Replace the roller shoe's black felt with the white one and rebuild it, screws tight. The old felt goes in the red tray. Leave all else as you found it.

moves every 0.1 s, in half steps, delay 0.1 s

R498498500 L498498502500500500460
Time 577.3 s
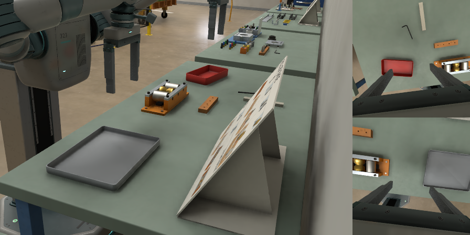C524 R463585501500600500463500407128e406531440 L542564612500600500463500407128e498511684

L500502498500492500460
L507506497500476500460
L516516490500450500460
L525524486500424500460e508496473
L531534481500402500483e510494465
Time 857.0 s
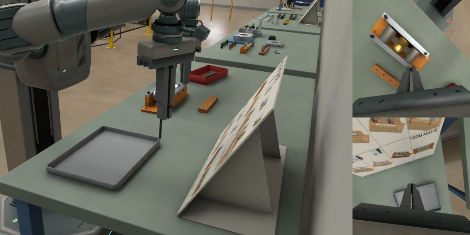C524 R496581436500600500430500429005e414535442 L512602572501600501462500592009e508514654

L500502502500634502500
L500502502500636502500
L500502502500636502500e518540503
L500502502500636500500
L500502502498636500500
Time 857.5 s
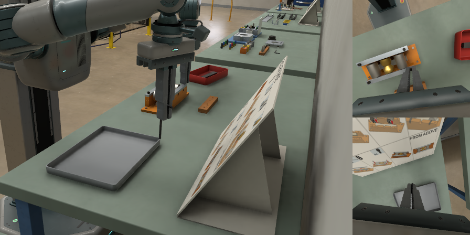C524 R496581435500600500430500429005e414535442 L512602571500600501561499579009e512522655

L500502502500636500500e514536502
L500502502500634500500
L500502502500634500500
L500502502500634500500e510532500
L500502502500636500500
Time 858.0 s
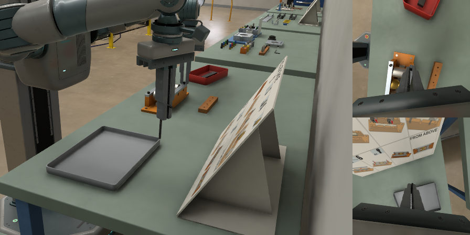C524 R496581435500600500430500429005e414535442 L512602571501600500597500476009e515531656

L500502502500636500500
L502502502500636500500e510534500
L502502502500634500500
L502502502500634500500
L502502502500636500500e507526495
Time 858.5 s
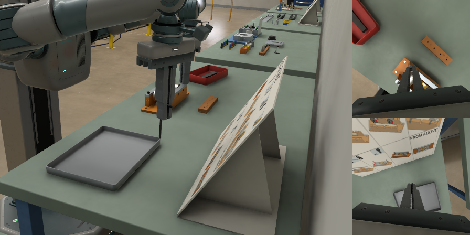C524 R496580436500600500430500429005e414535442 L511602571500600500527500404009e516537656

L502502502500636500500
L502502502500636498500
L502502502500634498500e507526497
L502502502500634498500
L502502500500628500500
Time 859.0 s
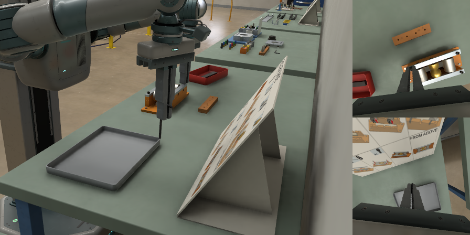C524 R496581436500600500430500429005e414535442 L511602572500600500437500422009e517541656

L500500500500588500500
L500498500500544500500
L500494500
L500492500
hold
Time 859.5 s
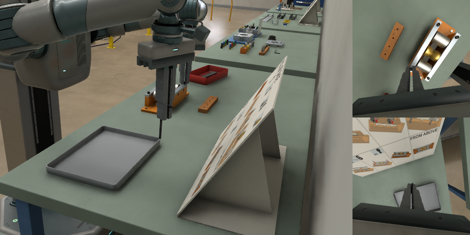C524 R496581436500600500430500429005e414535442 L512602572500600501404500471009e518544655

hold
L500492500498500498500
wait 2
L500496500
L500498500
L500500500e500498502
L500500500498492500510e498494498
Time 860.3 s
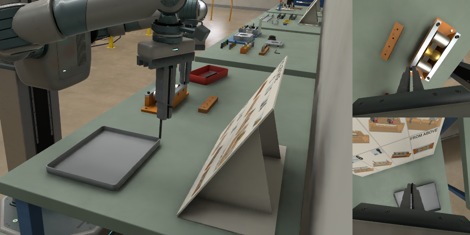C524 R496580436500600500430500429005e414535442 L512602572500600501404500471009e518544655

L500500500498452500507
L500500502500408500500
L500498502500376500500
L498498502500366500500e496480501
L498498502500364500500
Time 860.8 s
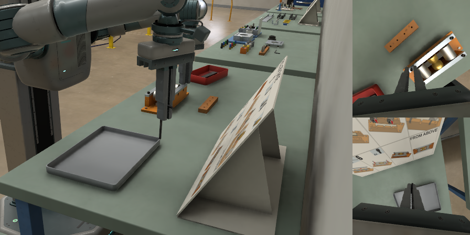C524 R496581435500600500430500429005e414535442 L512602571500600500435500424016e517541656

L497496504500364498500
L498498502498364498500e494476501
L500498502498362500500
L500498502498362500500
L499498504500362500500e494476499
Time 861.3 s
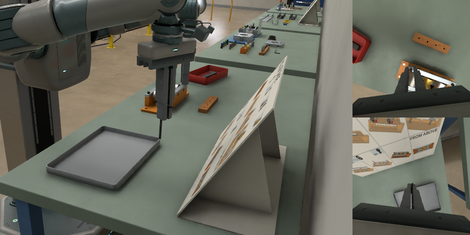C524 R496581435500600500430500429005e414535442 L512602571500600500536500407016e516535656

L498498502500364500500
L498498502498364500500
L498498502498364500500e490472496
L500498502498364500500
L500498502500364500500
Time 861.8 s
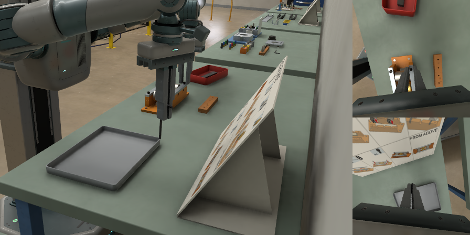C524 R496581435500600500430500429005e414535442 L512602571500600500599500487016e514528656

L499498504500362500500
L500498502500362500500e489468494
L499498504498362500500
L498498502498364498500
L498498502500364498500
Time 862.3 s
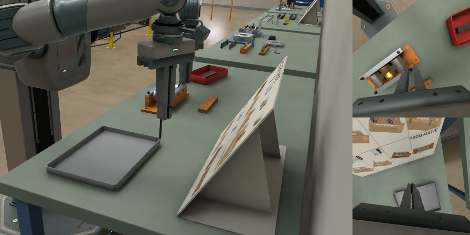C524 R496581436500600500430500429005e414535442 L512602571500600500567500574016e512523656

L498498502500364500500e484464487
L500498502500364500500
L499498504500364500500
L498498502500364500500
L498498502498362500500e478460484
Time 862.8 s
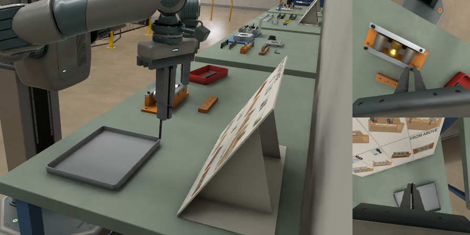C524 R496581435500600500430500429005e414535442 L512602571500600500467500594016e508514654

L498498502500370500500
L499496504500410498500
hold
L500498502500488500500
hold
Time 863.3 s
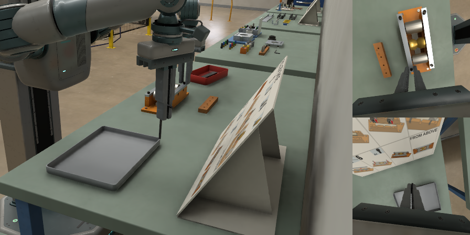C524 R496581435500600500430500429005e414535442 L512602571501600500408500540016e504507652

hold
L497500504500548500485
L497500504500596500500
L500500502500630500500
L500500502500636500500
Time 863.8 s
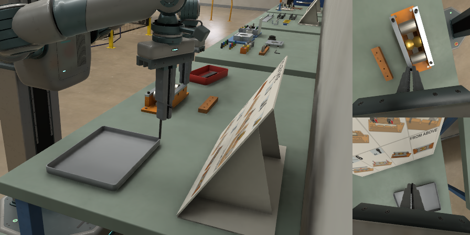C524 R496581435500600500430500429005e414535442 L512602571500600501421500561009e505509653

L500500502500638500500e523542510
L500500502498638500500
L500500502500638500500
L500500502500636502500
L500500502500636502500e516538503
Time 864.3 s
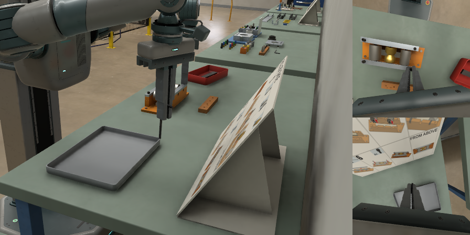C524 R496581435500600500430500429005e414535442 L512602571501600501527499596009e511520655

L500500502500636502500
L500500502498636500500
L500500502498636500500
L500500502500636500500e512534500
L500500502500638500500
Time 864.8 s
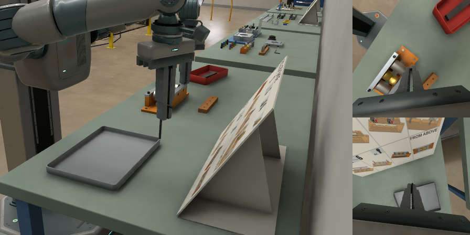C524 R496581435500600500430500429005e414535442 L512602571500600500597500523009e514528656

L500500502500638500500
L500500502500636500500e511530498
L500500502500636500500
L500500502500636500500
L500500502500638500500e507526495
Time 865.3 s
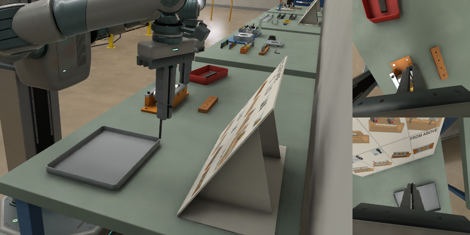C524 R496581436500600500430500429005e414535442 L512602571501600500566500425009e516535657

L500500502500636500500
L500500502500636500500
L500500502502636500500
L500500502502638500500e507526493
L500500502500638500500
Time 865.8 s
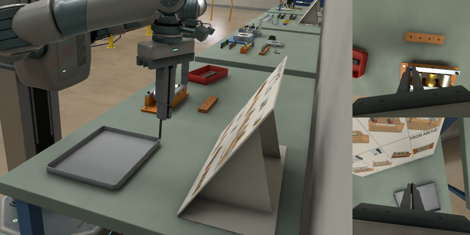C524 R496581435500600500430500429005e414535442 L512602571500600500466500406009e517540656

L500500502500636500500
L500500502500628500500e505520497
L500500502500590500500
L500500502500536498510
L500500502498464498507
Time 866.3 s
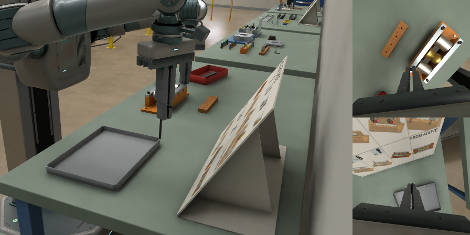C524 R496581435500600500430500429005e414535442 L512602571500600500405500469011e518544655

L498500502498408500500
L497498504498374500500e496482501
L498498502500362500500
L498498502500360500500
L500498502500360500500e494474499
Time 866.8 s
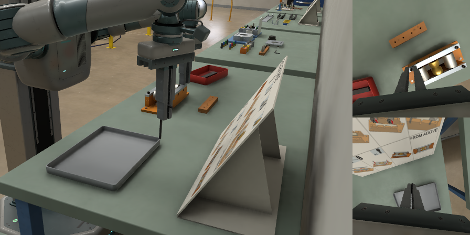C524 R496581436500600500430500429005e414535442 L512602571500600500454501411015e517540656

L500498502498360500500
L500498502498362500500
L498498502498362500500
L497498504500362500500e494476499
L498498502500360500500
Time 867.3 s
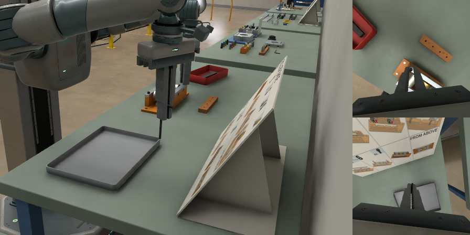C524 R496581436500600500430500429005e414535442 L512602572500600500557500418016e516534656

L500498502498360500500
L500498502498360500500e490472498
L500498502498362500500
L498498502500362500500
L497498504500362500500
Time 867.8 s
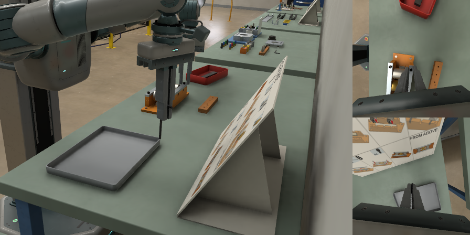C524 R496581436500600500430500429005e414535442 L512602571500600500599500513016e514527656

L498498502500360500500e489468494
L499498504500360500500
L500498502498360498500
L500498502500362498500e485466492
L498498502500362500500
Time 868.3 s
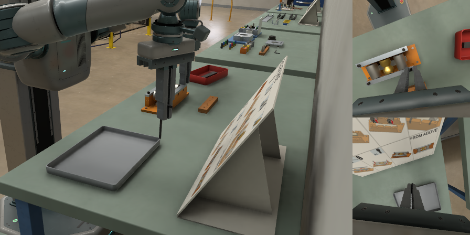C524 R496581436500600500430500429005e414535442 L512602571500600500534500594016e511520655

L498498502500360500500
L500498502498360500500
L499498504498360498500e480458487
L499498504500362500500
L498498502500370500500
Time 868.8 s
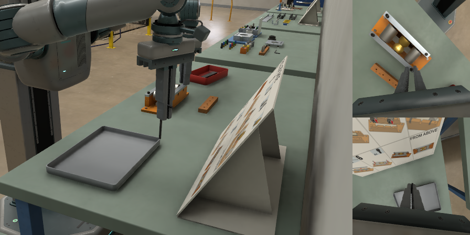C524 R496581436500600500430500429005e414535442 L512602572501600500432500573016e506510653

L498498500500410500500
L500498502500456500500
hold
L499498504500498500500
hold
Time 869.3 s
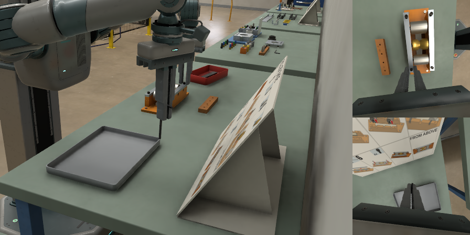C524 R496581435500600500430500429005e414535442 L512602572500600500405500531016e504507652

hold
L498498502500548500485
L498498502500598500500
L500500502500630500500e523542510
L500500502500638500500
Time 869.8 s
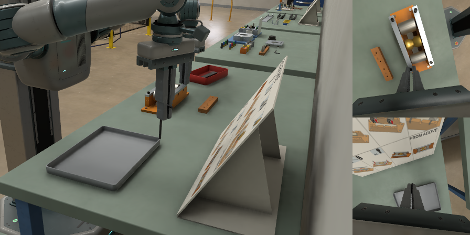C524 R496581435500600500430500429005e414535442 L512602572500600501429500571009e506511653

L498500502500640500500
L498500502500640502500
L498500502500640502500e519540507
L498500502500638502500
L497500504500638500500
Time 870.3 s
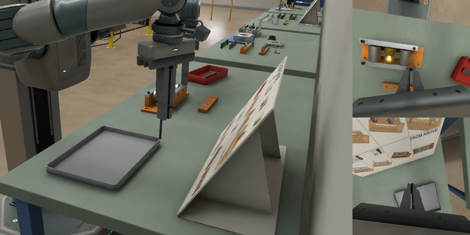C524 R496581436500600500430500429005e414535442 L512602571500600500520499598009e510519655

L497500504500638500500
L499500504500640500500e516538503
L499500504500640502500
L499500504500640502500
L499500504500638500500e512536502
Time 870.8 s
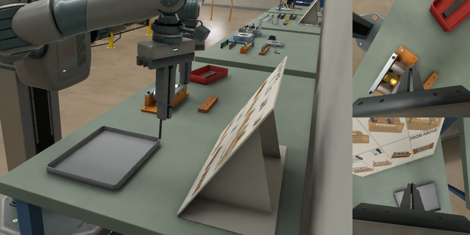C524 R496581435500600500430500429005e414535442 L512602571500600500599500517009e514528656

L499500504500638500500
L499500504502638500500
L499500504502638500500e509528495
L499500504502640500500
L499500504500640500500
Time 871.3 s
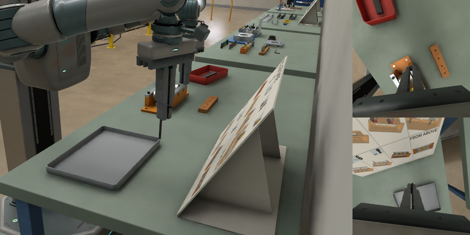C524 R496581435500600500430500429005e414535442 L512602571500600500561500421009e516535657

L499500504500640500500e509530497
L501500504500638500500
L501500504500638500500
L502500502500638498500e505522495
L500500502500640498500
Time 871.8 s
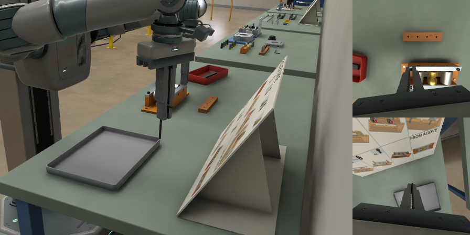C524 R496581435500600500430500429005e414535442 L512602571500600500458500409009e517541656

L500500502500640498500
L500500502500632500500
L500500502500590500500e503514492
L500500502500536500510
L500500502500464498507
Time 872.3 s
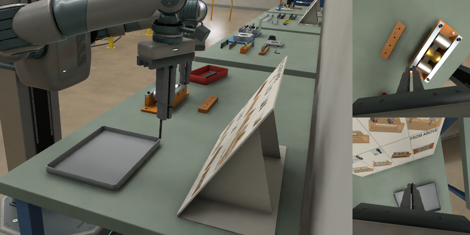C524 R496581436500600500430500429005e414535442 L512602572500600500405500470017e518544656

L500500502500408498500
L498498502500374500500e496480499
L498496502498362500500
L498496502498360500500
L498498502500360500500e494476497
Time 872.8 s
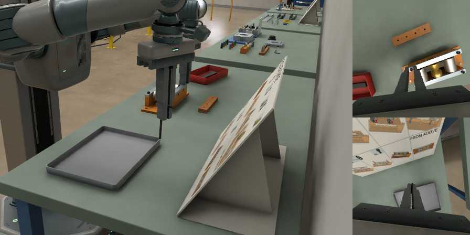C524 R496581436500600500430500429005e414535442 L512602572500600500464500407015e517540656

L500498500500360500500
L500498500500362500500
L500498502498362500500
L497498504498362500500e494476501
L499498504498360500500
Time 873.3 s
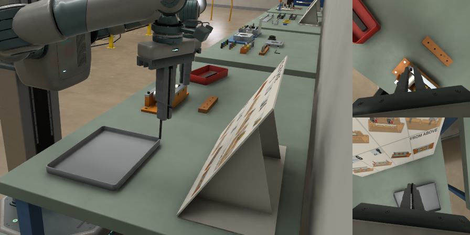C524 R496581435500600500430500429005e414535442 L512603571500600500557500418016e516536656

L498496502498360500500
L498498502500360500500e492476497
L498498502500362500500
L500498502500362500500e488468496
L500496502498360500500
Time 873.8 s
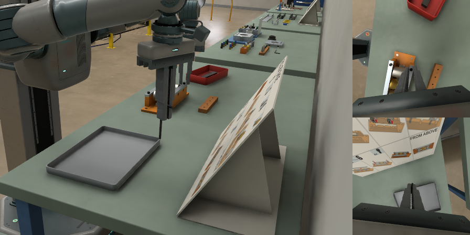C524 R496581435500600500430500429005e414535442 L512602572500600500597500523016e514528656

L500498502498360500500
L500498502500360500500
L498498502500362500500e487466492
L497498504500362500500
L498498502500362498500
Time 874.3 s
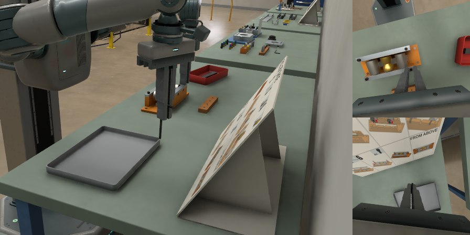C524 R496581436500600500430500429005e414535442 L512602571500600500534500594016e511522656

L498498502500360500500e484464487
L500498502500360500500
L500498502500360500500
L499498504500362500500
L499498504500370500500e478460482
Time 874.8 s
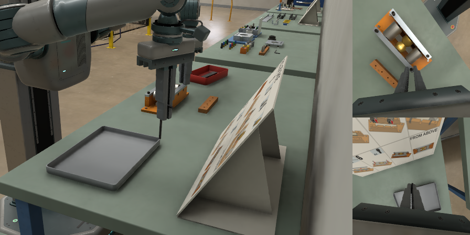C524 R496581435500600500430500429005e414535442 L512602571500600500425500566016e506511653

L499498504500410498500
L498498502500454500500
hold
L500498502500498500500
hold
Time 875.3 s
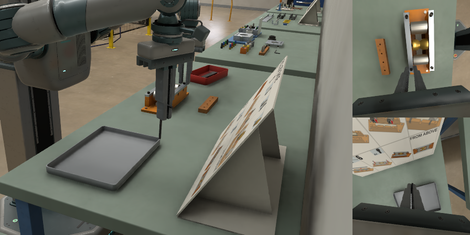C524 R496581435500600500430500429005e414535442 L512602571500600500405500530016e504507652

L500498502500510500484
L498498502500550500500
L500498502500594500500
L500498502500626500500
L500498502500636500500
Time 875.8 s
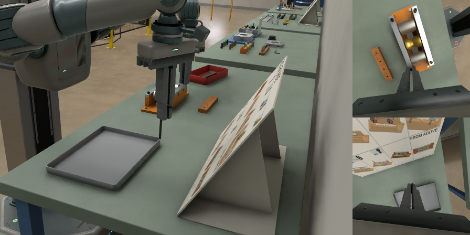C524 R496581435500600500430500429005e414535442 L512602572500600501422500563009e505510653

L500498502498640500500e523546510
L500498502500640500500
L498498502500640502500
L498498502500638502500e517540505
L497498504500638502500
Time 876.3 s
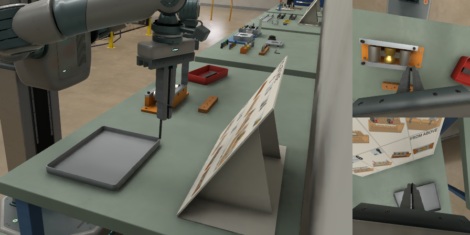C524 R496581435500600500430500429005e414535442 L512602571500600501530499595009e511521655

L497498504500638500500
L499498504500640500500e514536502
L499498504500640500500
L499498504500638500500
L499498504500638502500e512534500
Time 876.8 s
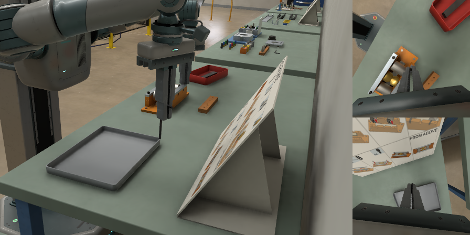C524 R496581435500600500430500429005e414535442 L512602571501600500599499517009e514528656

L499500504500638502500
L499500504500640500500
L499500504500640500500e509528495
L499500504502640500500
L499500504502638500500
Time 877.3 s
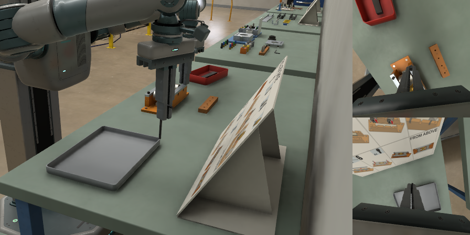C524 R496581435500600500430500429005e414535442 L512602571500600500560500420009e516535657

L499500504500638498500
L499500504500638500500e507526495
L499500504500640500500
L499500504502640500500
L500500502500640500500e505524493
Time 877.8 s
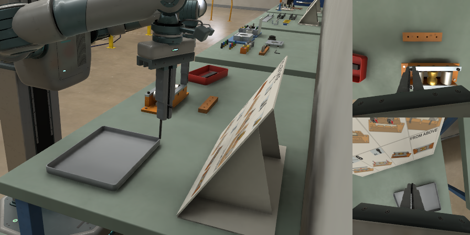C524 R496581435500600500430500429005e414535442 L512602571500600500457500410009e517541656

L500500502500638500500
L500500502500630498500
L500500502500590498500
L500500502500546498500
L500500502
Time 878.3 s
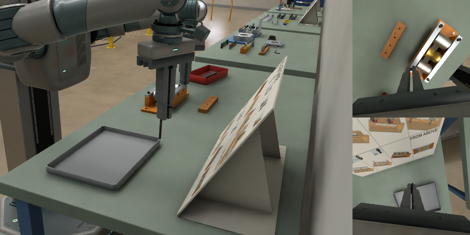C524 R496581436500600500430500429005e414535442 L512602572500600500404500471008e518545656

L500500502500502500500
hold
L500500502500500500512
hold
hold
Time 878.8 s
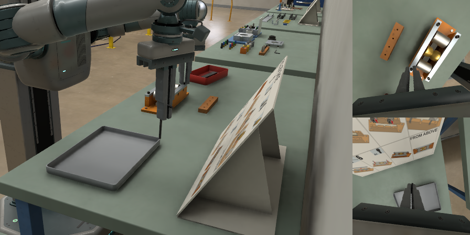C524 R496581436500600500430500429005e414535442 L512602572500600500404500472020e518545656

hold
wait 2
R499498520500498500500 L498494502
R500498540500494500500 L499486504500496500500
R502498575500490500500 L502474514498484500500
R503496606500486500500 L505466529498466500500
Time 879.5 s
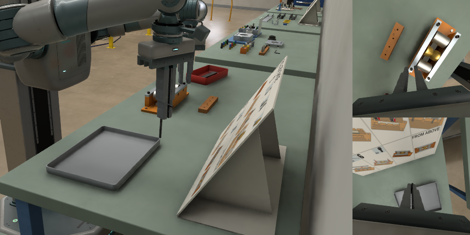C524 R496581438500600500431500428005e414535442 L512602572500600501404500471020e518544656

R506498630500482500500 L510468552500440500500e490478547
R506498641502480500500 L517474570500418500500e486476565
R507500645502480500500 L521482582500400500500e483484578
R507500647502480500500 L522486589500392500512e481490584
R507500647502480500500 L522488591500388500500e476490585
